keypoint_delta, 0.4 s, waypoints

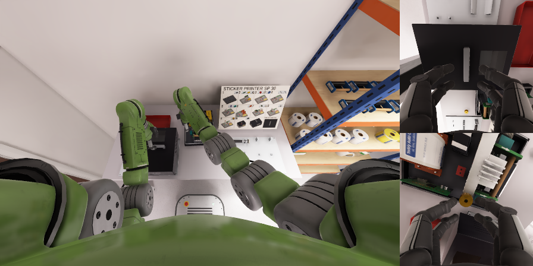R -78 711 461, 0 100 -1, 41 -1 -91, 33, tips 18 -24 147, 18 24 147, -18 24 147, -18 -24 147. L -253 637 313, 0 100 0, 0 0 100, 46, tips 18 31 147, 18 -31 146, -18 -31 147, -18 31 146. Base. Head 0 60. Camera 824, 0 87 50, 100 0 0

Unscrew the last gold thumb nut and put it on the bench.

R499500507524500510477500492t500500500i500500500m500500500r500500500 L500500500500500505500500496t500500500i500499500m500499500r500500500 B500500500
